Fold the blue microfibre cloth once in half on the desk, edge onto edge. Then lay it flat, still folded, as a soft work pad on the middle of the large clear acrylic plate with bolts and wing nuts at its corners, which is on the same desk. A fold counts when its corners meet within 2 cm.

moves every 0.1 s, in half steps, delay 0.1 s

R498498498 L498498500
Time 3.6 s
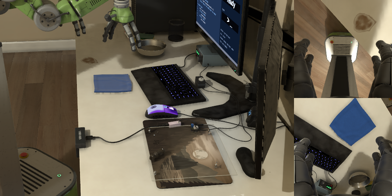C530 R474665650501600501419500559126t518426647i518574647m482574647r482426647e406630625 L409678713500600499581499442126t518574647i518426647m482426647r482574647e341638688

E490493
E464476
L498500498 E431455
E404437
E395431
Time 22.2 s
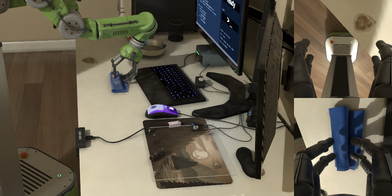C530 R471705656458591493590542512041t518471647i518528646m482528647r482472647e426641633 L409678713500600499581499442126t518574647i518426647m482426647r482574647e341637688

R498494499i500501500
hold
hold
hold
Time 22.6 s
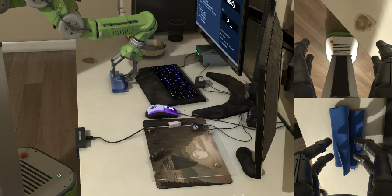C530 R471705656458591493590542512043t518471647i518529646m482530646r482471647e426640632 L409678713500600499581499442126t518574647i518426647m482426647r482574647e341637688

Rm500499500
hold
hold
hold
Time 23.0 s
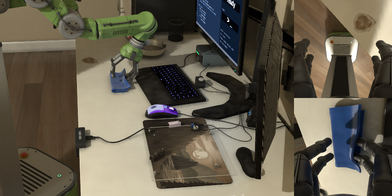C530 R471705656458591493590542512043t518471647i518529646m482529646r482471647e426640633 L409678713500600499581499442126t518574647i518426647m482426647r482574647e341637688

hold
hold
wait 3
R504496501
R511494502
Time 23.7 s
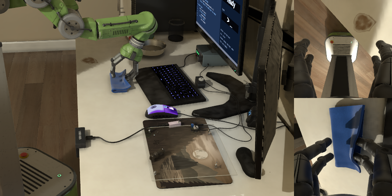C530 R472705656458591493590542512043t518471647i518529646m482529646r482471647e426640633 L409678713500600499581499442126t518574647i518426647m482426647r482574647e341637688

R515494503
R516494501
R518490502501500498500
R515486503501500496500
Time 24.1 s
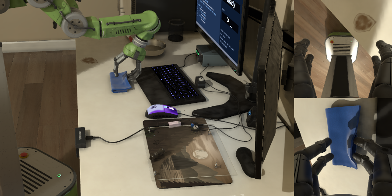C530 R475704656458591493590542512043t518471647i518529646m482529646r482471647e430639634 L409678713500600499581499442126t518574647i518426647m482426647r482574647e341637688

R512480503501500491500
R506474502502498487500
R499464504502494479500e468494493
R492458509500488476500
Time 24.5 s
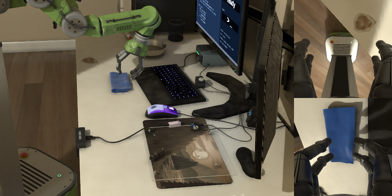C530 R478699657467594493593534514043t518471647i518529646m482529646r482471647e427639633 L409678713500600499581500442126t518574647i518426647m482426647r482574647e341637688

R488454511501486474500
R485458512501486474500
R482462512500486478500
R481470514497486483500
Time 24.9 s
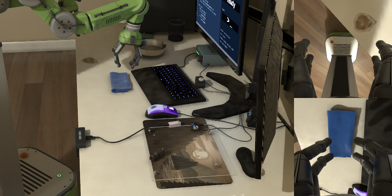C530 R476691659486599491596516524043t518471647i518529646m482529646r482471647e417639631 L409678713500600499581499442126t518574647i518426647m482426647r482574647e341636688

R480474515496486485500
R480476515496486485500
R479476517497486486500
R482478517497486486500
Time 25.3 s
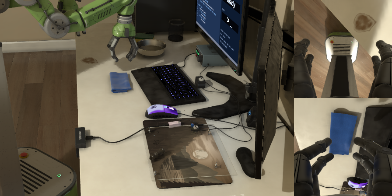C530 R472685663498599488594506533043t518471647i518529646m482529646r482471647e411639629 L409678713500600499581499442126t518574647i518426647m482426647r482574647e341636688

R489486509
R493494503499496497500
hold
hold
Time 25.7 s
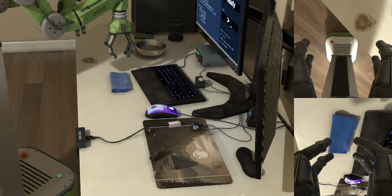C530 R471684664502599487593503537043t518471647i518529646m482529646r482471647e409639628 L409678713500600499581499442126t518574647i518426647m482426647r482574647e341636688

hold
hold
R494516484503506499500t500495500i500505500m500506500r500495500
R491534470506512499500t500491500i500509500m500509500r500491500
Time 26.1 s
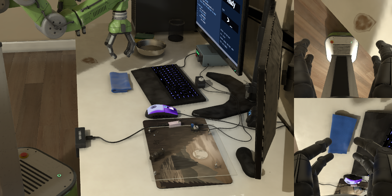C530 R471685663502599487593503536044t518470647i518530646m482530646r482470647e408640628 L409678713500600499581499442126t518574647i518426647m482426647r482574647e341636688

R488544461507514500500
R490540462507514500500
R491540460507514500500
R491540460506514499500
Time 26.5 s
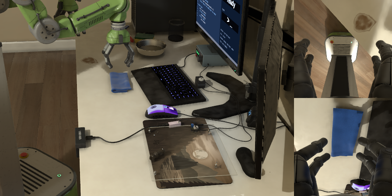C530 R469694655500600493596502526060t518462647i518538646m482537646r482463647e402643624 L409678713500600499581499442126t518574647i518426647m482426647r482574647e341636688

R489542459506514499500
R488542461506512499500
R489542459507512500500
R490540462507512500500
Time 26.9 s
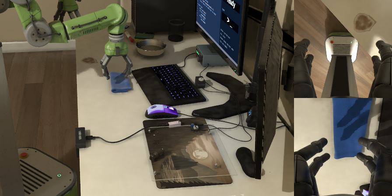C530 R467703647500600497598501517060t518462647i518538646m482538646r482462647e396644621 L409678713500600499581499442126t518574647i518426647m482426647r482574647e341636688

R494530477504508498500
R496522495501504498500
R498512503
R498508503
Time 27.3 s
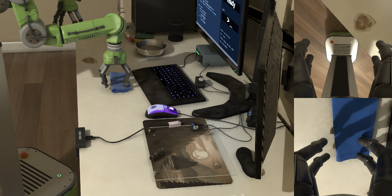C530 R467708645500600499599500513060t518462647i518538646m482538646r482462647e394645621 L409678713500600499581499442126t518574647i518426647m482426647r482574647e341636688

hold
hold
hold
R496500499
R496502499
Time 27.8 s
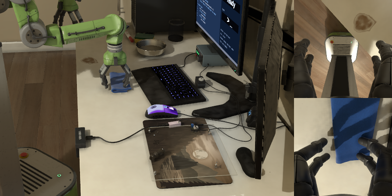C530 R467709645500600499599500513060t518462647i518538646m482538646r482462647e394645621 L409678713500600499581499442126t518574647i518426647m482426647r482574647e341636688

R498502499
hold
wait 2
R496500499
R494502498
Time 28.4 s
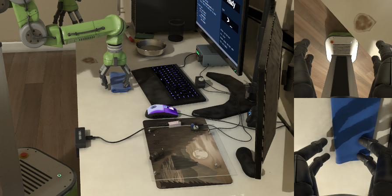C530 R467709645500600499599500513060t518462647i518538646m482538646r482462647e394645621 L409678713500600499581499442126t518574647i518426647m482426647r482574647e341636688

R492502497
R492498497
R491498496
R491498496
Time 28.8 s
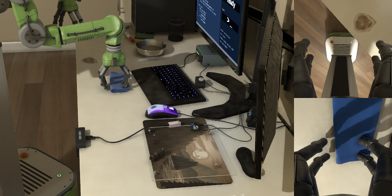C530 R465709645500600499599500513060t518462647i518538646m482538646r482462647e392645621 L409678713500600499581499442126t518574647i518426647m482426647r482574647e341636688

R491500496
R491500499
hold
R496498499
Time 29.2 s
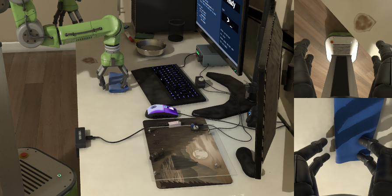C530 R464709644500600499599500513060t518462647i518538646m482538646r482462647e391645620 L409678713500600499581499442126t518574647i518426647m482426647r482574647e341636688

hold
Ri500499501
Rm500501501
R498496499
R497492501
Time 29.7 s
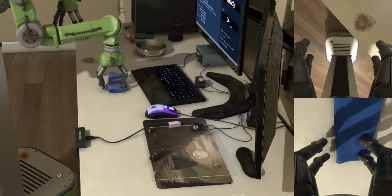C530 R464709644500600499599500513060t518462647i518538647m482538647r482462647e391645620 L409678713500600499581499442126t518574647i518426647m482426647r482574647e341636688

R491492499
R487496498m500499500
R482500498i500500499
R481500497
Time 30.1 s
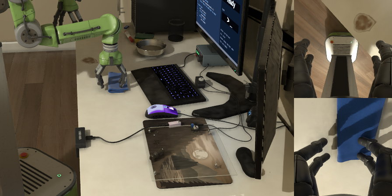C530 R462708644500600499599500513060t518462647i518537647m482538647r482462647e389644619 L409678713500600499581499442126t518574647i518426647m482426647r482574647e341636688

R479500495
R481500497i500501500
R482500498m500500499
R485500497
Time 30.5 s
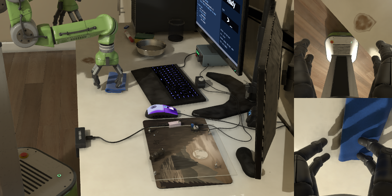C530 R458709644500600499599500513060t518462647i518538647m482538647r482462647e386644618 L409678713500600499581499442126t518574647i518426647m482426647r482574647e341636688

R488500497
R491500496
R491500496
R491500499
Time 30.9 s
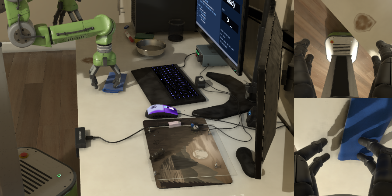C530 R456709643500600499599500513060t518462647i518538647m482538646r482462647e384643617 L409678713500600499581499442126t518574647i518426647m482426647r482574647e341636688

R493500500
hold
hold
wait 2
R498490499
